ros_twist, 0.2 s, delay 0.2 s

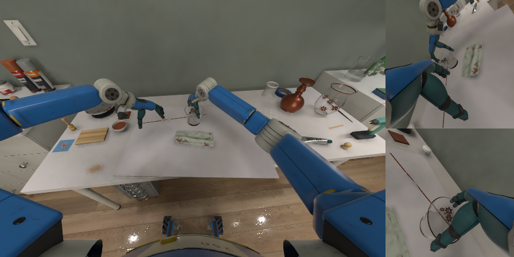R 719 -5 99, -1 0 -100, 91 41 -1, 96, tips 15 -16 122, 21 106 124, 4 102 126. L 570 197 157, 0 0 -100, -63 78 0, 96, tips 15 12 123, 21 -104 125, 4 -106 125. Base. Head 0 48. Camera 132 2 591, 67 0 -74, 0 -100 0

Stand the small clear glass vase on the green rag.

right_twist: {linear: {x: 0.000, y: 0.001, z: 0.055}, angular: {x: 0.00, y: 0.00, z: 0.00}}
right_gripper: {position: 0.089}
right_thumb: {thumb_x: 0.000, thumb_y: 0.000, thumb_z: 0.000}
right_index: {index_x: 0.000, index_y: 0.000, index_z: 0.000}
right_middle: {middle_x: 0.000, middle_y: 0.000, middle_z: 0.000}
left_twist: {linear: {x: 0.000, y: 0.000, z: 0.000}, angular: {x: 0.00, y: 0.00, z: 0.00}}
left_gripper: {position: 0.096}
left_thumb: {thumb_x: 0.000, thumb_y: 0.000, thumb_z: 0.000}
left_index: {index_x: 0.000, index_y: 0.000, index_z: 0.000}
left_middle: {middle_x: 0.000, middle_y: 0.000, middle_z: 0.000}
cmd_vel: {linear: {x: 0.000, y: 0.000}, angular: {z: 0.00}}
head: {pan: 0.00, tilt: 0.00}
